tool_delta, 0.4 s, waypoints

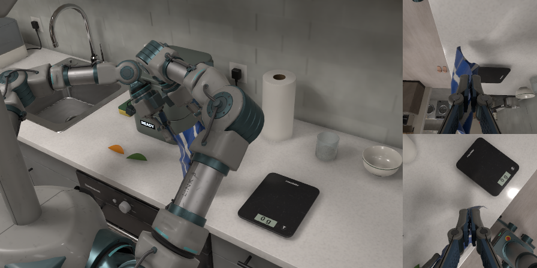R -34 601 919, 50 86 5, 11 0 -99, 2. L -142 699 989, 46 83 -32, 57 0 82, 2. Base. Camera 888, -4 58 82, 100 7 0

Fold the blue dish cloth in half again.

R507495524489482525499 L497516485500522500498 B500500500
